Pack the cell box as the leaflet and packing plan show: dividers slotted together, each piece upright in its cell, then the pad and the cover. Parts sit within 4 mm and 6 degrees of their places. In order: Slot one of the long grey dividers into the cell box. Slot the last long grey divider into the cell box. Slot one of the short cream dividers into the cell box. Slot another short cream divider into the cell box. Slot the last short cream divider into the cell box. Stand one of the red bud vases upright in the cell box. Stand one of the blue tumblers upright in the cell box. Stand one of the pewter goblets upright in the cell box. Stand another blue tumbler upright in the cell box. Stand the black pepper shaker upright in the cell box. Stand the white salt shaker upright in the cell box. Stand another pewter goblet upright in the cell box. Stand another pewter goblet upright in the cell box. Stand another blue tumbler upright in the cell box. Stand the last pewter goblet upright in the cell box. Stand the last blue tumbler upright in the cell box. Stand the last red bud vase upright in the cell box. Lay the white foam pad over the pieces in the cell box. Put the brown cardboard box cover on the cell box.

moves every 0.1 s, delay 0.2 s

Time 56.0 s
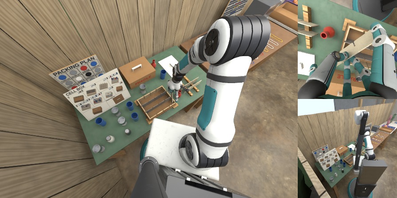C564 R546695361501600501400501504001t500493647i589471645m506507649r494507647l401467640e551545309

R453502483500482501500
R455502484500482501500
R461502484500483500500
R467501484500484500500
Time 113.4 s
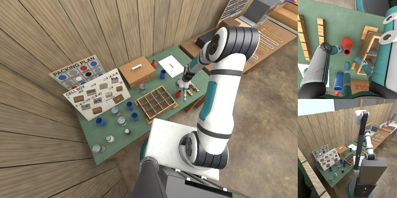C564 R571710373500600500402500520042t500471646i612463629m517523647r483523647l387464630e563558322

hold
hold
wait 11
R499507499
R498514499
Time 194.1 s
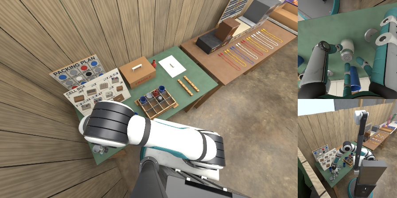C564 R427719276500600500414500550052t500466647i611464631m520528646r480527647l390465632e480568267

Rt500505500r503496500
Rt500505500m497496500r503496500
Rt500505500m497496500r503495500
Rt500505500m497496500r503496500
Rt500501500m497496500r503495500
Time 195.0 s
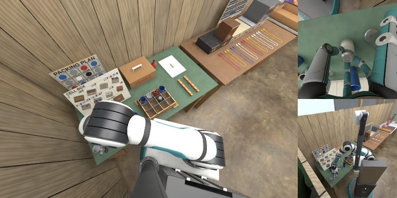C564 R427719276500600500414500550032t500473647i611464631m513519647r487517647l390465632e480568267

Rt500505498m499498499r502497498
Rt500510496i499500501m496495497r504495496l500499500
Rt500515493i496501504m494492494r507492493l503501503
Rt500515493i493502506m493491493r507490493l506502505
Ri493502506m493491494l507502506
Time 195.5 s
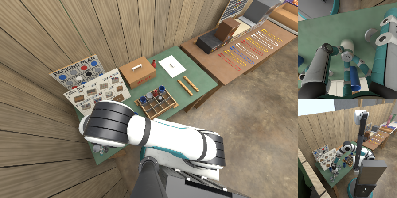C564 R427719276500600500414500550029t500473647i611464631m513517647r489515647l390464632e480568267

Rt500513494i494502505l507502505
Ri495502504r507491494l505502504
Ri496501503l504502503
Ri497501502m494491495l504501503
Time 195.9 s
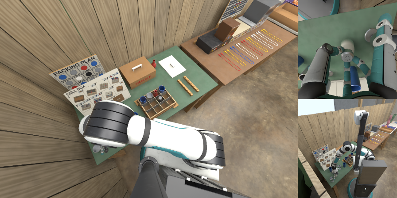C564 R427719276500600500414500550028t500474646i603466637m512517646r489515646l398467638e480568267

R501498500l502500501
R501492501
R501484501i498501501
R502473501
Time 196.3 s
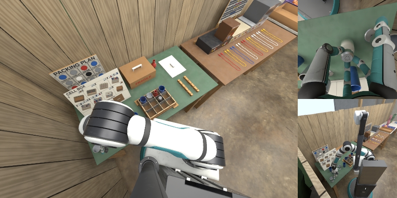C564 R427718276500600500414500550028t500474646i599468640m512517646r489515646l402468641e480568267

R503464500i497501502
R504456501i496501502l496499497
R505452504
R514458515500502500500
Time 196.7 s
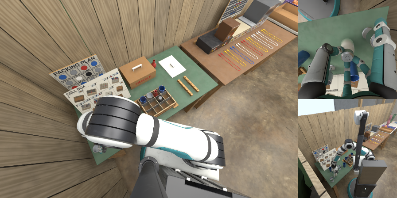C564 R428706277499600500414499550028t500474646i597469642m512517646r489515646l405469643e485561266

R524469526500505500500i497501501
R531483534500506499500
R533494538500506499500i497501501
R535499538500507500500i497501501
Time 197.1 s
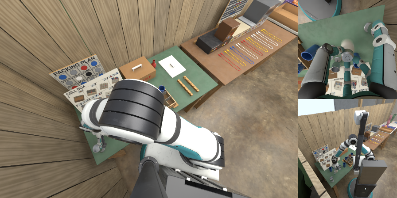C564 R435690284499600500416499554028t500474646i593470644m512517646r489515646l405469643e496548268

R537498536500507500500
R538498536500507499500
R538500537501507499500
R536500537501506500500
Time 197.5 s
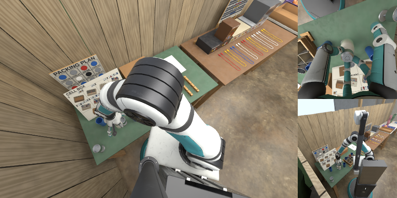C564 R450690300499600500422500562028t500474646i589471645m512517646r489515646l405469643e504544275

R536498536500506500500
R538497535500507500500
R540497533501507499500
R542499530501506499500
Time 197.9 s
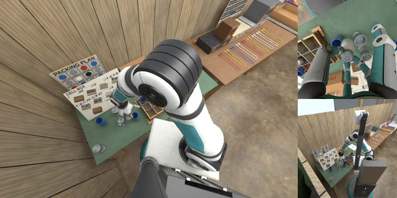C564 R465690316499600499428500570028t500474646i589471645m512517646r489515646l405469643e511542283

R542499529501505500500
R542500529500505500500
R541499530500506499500
R542500529500506499500
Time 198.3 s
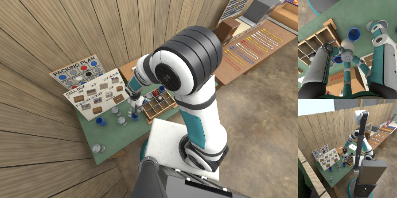C564 R483689330499600500435499576028t500474646i589471645m512517646r489515646l405469643e519540289

R544501528501506499500
R544501526501506499500
R542500525501506500500
R532508518500504500500
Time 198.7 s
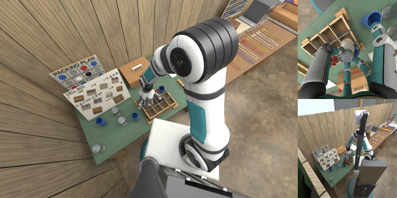C564 R501690342500600500442500581028t500474646i589471645m512517646r489515646l405469643e528540296

R519518510
R507521504m493491495r506491495
R501517501501500499500
R500509499
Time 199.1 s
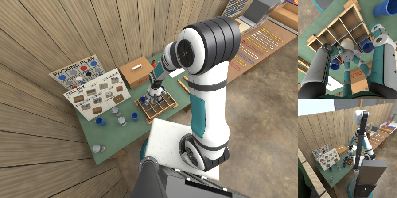C564 R513696349499600499446500584028t500474646i589471645m512517646r489515646l405469643e533543303

hold
hold
hold
hold
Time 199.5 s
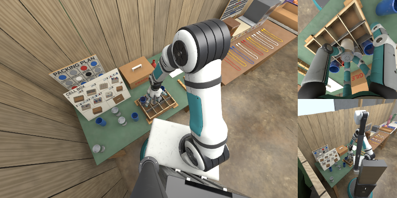C564 R513699349500600500446500584028t500474646i589471645m512517646r489515647l405469643e531546306

hold
R500498498
hold
hold
R501499498
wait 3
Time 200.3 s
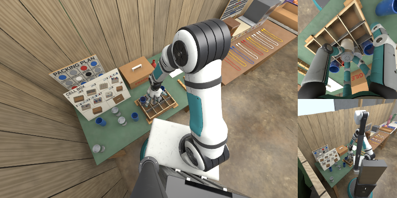C564 R513699349500600500446500584028t500474646i589471645m512517646r489515647l405469643e531546306

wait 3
R500499499
R500502498
R500504498
R500504498
R500504498
R501504498
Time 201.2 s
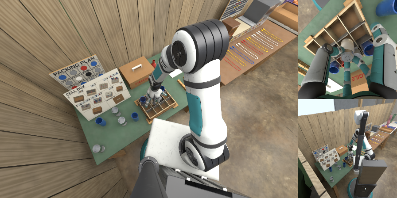C564 R512700349500600500446500584028t500474646i589471645m512517646r489515647l405469643e531547307

R501504499
R500504500
R500504499
R500504499
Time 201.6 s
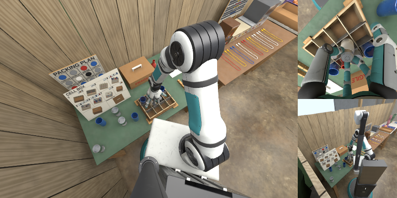C564 R512703349500600500446500584028t500474646i589471645m512517646r489515647l405469643e530548308

R501504499
R501505499
R501505499
R501504499
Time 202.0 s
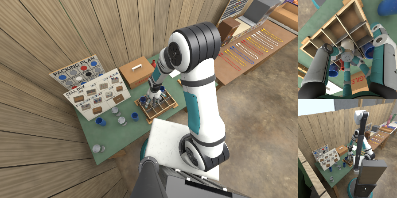C564 R512705349500600500446500584028t500474646i589471645m512517646r489515647l405469643e529550310

R501504498
R502504498
R502503499
R501503499
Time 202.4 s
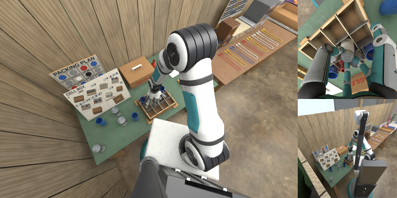C564 R512708349500600500446500584028t500474646i589471645m512517646r489515647l405469643e529551311

R500503498
R500504498
R501504499
R501504499
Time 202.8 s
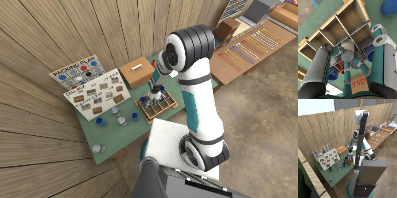C564 R512710349500600500446500584028t500474646i589471645m512517646r489515647l405469643e528553312

R501504499
R501504498
R501504499
R500504499
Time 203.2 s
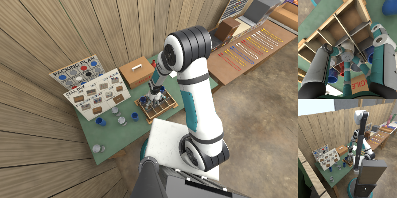C564 R512712349500600500446500584028t500474646i589471645m512517646r489515647l405469643e528554314

R500504499
R500504499
R500504499
R500504499
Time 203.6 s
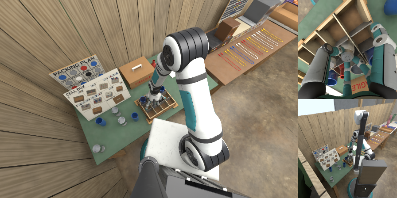C564 R512714349500600500446500584028t500474646i589471645m512517646r489515647l405469643e527556315

R501504498
R501502499
R501501499
R501501499
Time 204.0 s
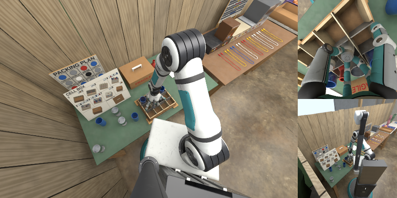C564 R512717349500600500446500584028t500474646i589471645m512517646r489515647l405469643e526558317

hold
hold
R501499499
hold
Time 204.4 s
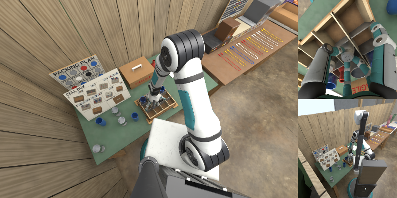C564 R512718349500600500446500584028t500474646i589471645m512517646r489515647l405469643e526559317

Rm493490494r507492495
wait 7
R501500499t500509496m495493496r505494496l496499498
Rt500503499m498498499r501498499l499500499
Rt500499500m500501500r500501500l501500500
Rm500501500r500501500l501500501
Rt500499500m501501500r500501500
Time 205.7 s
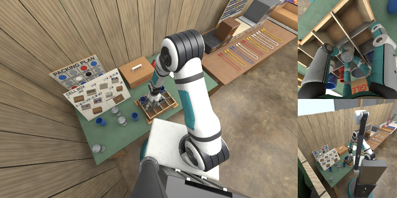C564 R512718349500600500446500584029t500474647i589471645m512518646r488515647l405469643e526559317

Rt500499500r499501500
Rt500497500i504499498m503504500r497504500l498499499
Rt500495500m503504500r497504500l497499498
Rt500497500i506498497m503504500r497504500l496499497
Rt500499500i513496493r497504500l493498495
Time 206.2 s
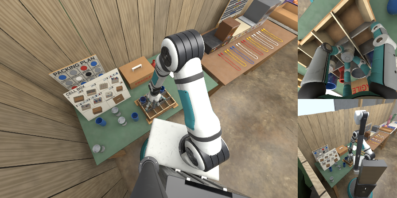C564 R512718349500600500446500584035t500471647i590471644m514520647r487518647l404468642e526559317

Rt500502500i515495491l488496491
Rt500503500i514495490l489497492
Ri509497493l494498495
Rl496499496
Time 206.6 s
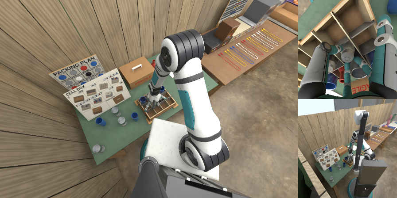C564 R512718349500600500446500584042t500469647i605466636m517523647r484522647l397466638e526559317

Ri504499496l495498495
R501497499i503499497l494498494
R501490499
R501482499t500498500m501501500r499502500
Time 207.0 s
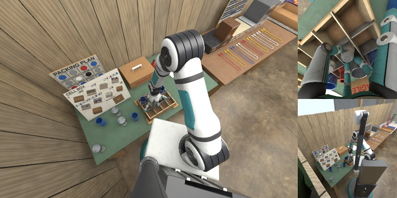C564 R512718349500600500446500584041t500471647i611464631m517523647r483523647l391464632e526559317

R499472498t500495500m503504500r497504500
R493468495500499500500t500492500m505507500r495507500
R476475490500496500500t500490500m507509500r493509500
R461485485500493500500t500490500m506508500r494509500
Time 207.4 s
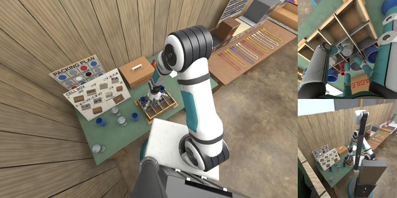C564 R512709348500600500446500584047t500468647i612463629m518525647r482525647l388463629e528554313

R453493484500491500500
R452498484500491500500r498503500
R452500484500491501500
R452499484500491501500m501501500
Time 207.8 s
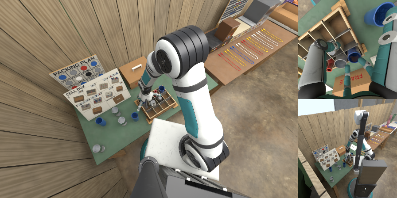C564 R495703343501600500437500578068t500457647i612463629m524534647r476534647l388463629e522549305

R452499484500491501500
R451500485500491501500
R450499487500492500500
R449499489500492500500
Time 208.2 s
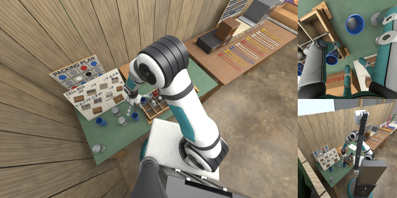C564 R473704337500600501427500568070t500457647i612463629m525535647r475535647l388463629e511552300

R450500491500491501500
R452500492500490501500
R453500493500491501500
R457501494500492501500
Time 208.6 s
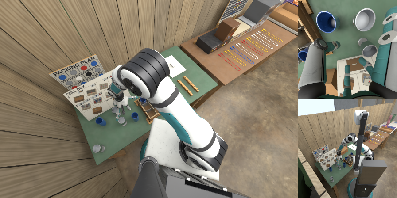C564 R452704333500600501419500558070t500457647i612463629m525535647r475535647l388463629e501558296

R469509495500494501500
R482516496500496500500
R493517497
R498512498500500501500
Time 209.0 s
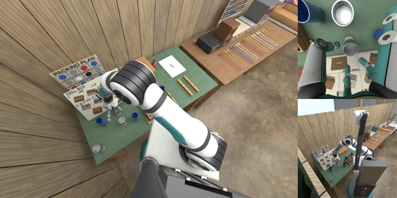C564 R435707331500600501413500549070t500457647i612463629m525535647r475535647l388463629e492565294

R501506499
hold
hold
hold
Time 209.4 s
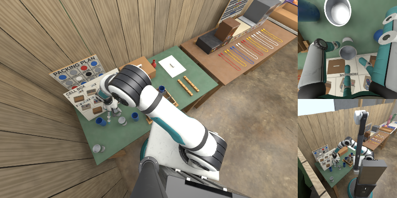C564 R434711330500600501413500549070t500457647i612463629m525535647r475535647l388463629e489570295

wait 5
R500506499
R499513498
R499515499
R499512500
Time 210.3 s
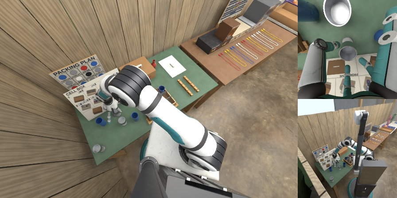C564 R434713330500600501413500549070t500457647i612463629m525535647r475535647l388463629e489571295

R500507500
hold
hold
Rt500502500m499498500r501498500
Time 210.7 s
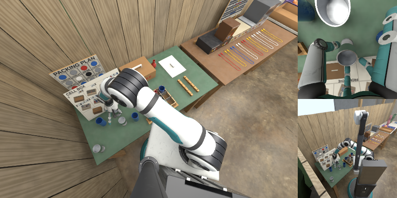C564 R433718330500600501413500549070t500457647i612463629m525535647r475535647l388463629e487575296

Rt500506500m497496500r503495500
Rm497496500
Rt500506500m497496500r503496500
Rt500506500m497496500r503496500
Rt500505500m497496500r503496500
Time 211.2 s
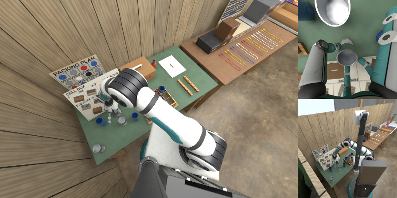C564 R433718330500600501413500549061t500462647i612463629m523531647r478531647l388463629e487575296

Rt500501500m497496500r503496500
Rt500499500m497496500r503496500
Rt500502499m499499499r501499499
Rt500508498i498501501m497496498r503496498l500500501
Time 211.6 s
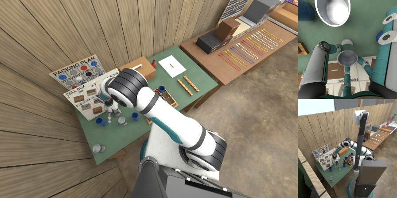C564 R433718330500600501413500549052t500466647i612463629m520528647r480527647l388463629e487575296

Rt500513495i494502505m495493496r505493496l503501503
Rt500515494m493490495r507490495l506502505
Ri494502505r507490495l506502505
Rt500513495i494502505m493490496l506502505
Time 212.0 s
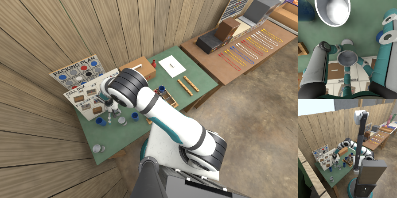C564 R433718330500600501413500549049t500468646i609465632m519527646r481526646l389464630e487575296

Ri494502505l506502505
Ri494502504l506502505
Ri494502504l506502504
Ri493502504l506502504
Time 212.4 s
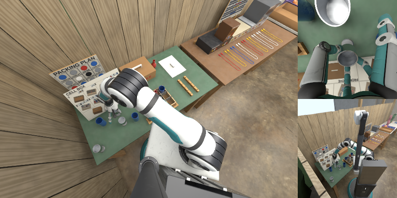C564 R433718330500600501413500549048t500468646i603467638m519526646r481526646l396466636e487575296

R501498499i493502504m493491496l506502504
R501492499i493502504l507502504
R501484499i494502503l507502504
R500474499
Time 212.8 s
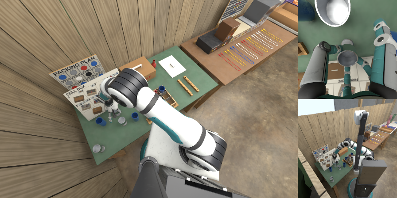C564 R433718330500600501413500549048t500468646i595469642m519527646r481526646l403468641e487575296

R500465499i497501501r507491496l504501502
R502456500
R506452502
R520458505500496500500
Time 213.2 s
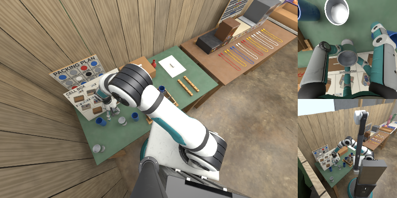C564 R433706330500600501413499549048t500468646i589471645m519527646r482526646l409470644e490568294

R534468508500492500500
R544481512499490499500
R548491515499489499500
R551498516500489500500
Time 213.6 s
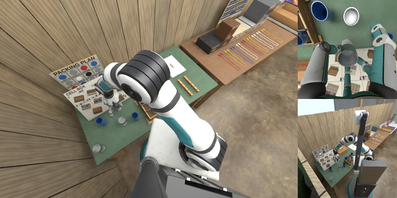C564 R443690333499600501409499542048t500468646i589471645m519527646r482526646l410470645e500555291

R552499515500489500500
R553499512500489499500
R553500510501489499500
R551500512501489500500
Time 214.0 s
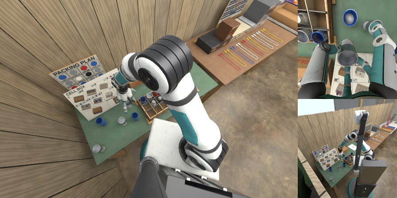C564 R465689339499600500403499526048t500468646i589471645m519527646r482526646l410470645e511548294

R549500515500489500500
R549500517500489499500
R549499519500489499500
R549498518501489499500
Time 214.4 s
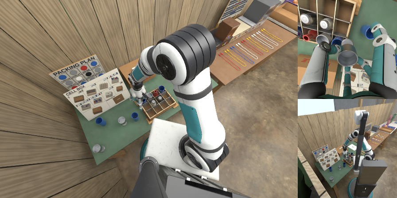C564 R486690345499600500400499510048t500468646i589471645m519527646r482526646l410470645e521544297

R549499517501488499500
R548498516500488499500
R547497516500489500500
R547498517500489500500
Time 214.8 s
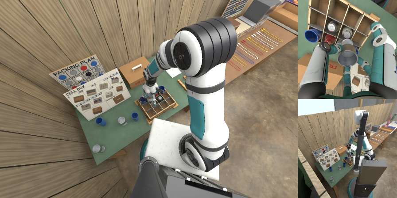C564 R507690354499600500400499492048t500468646i589471645m519527646r482526646l410470645e530542301

R548500518501488499500
R546501517501488499500
R542502515500489499500
R533510511500492499500
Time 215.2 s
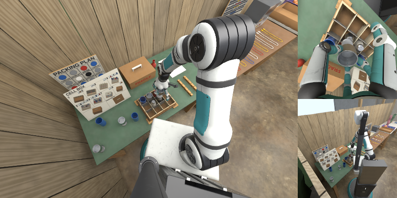C564 R527690361499600500403499475048t500468646i589471645m519527646r482526646l410470645e540543305

R522518507m492491496r508491496l501501500
R510518503
R503513501501500500500
R500506499
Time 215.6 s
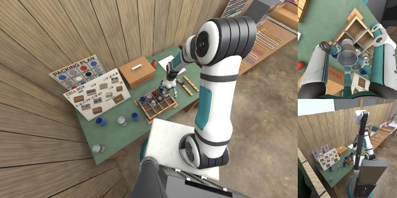C564 R539697366500600500406500466048t500468646i589471645m519527646r482526646l411471645e546547312

R500501499
hold
hold
hold
hold
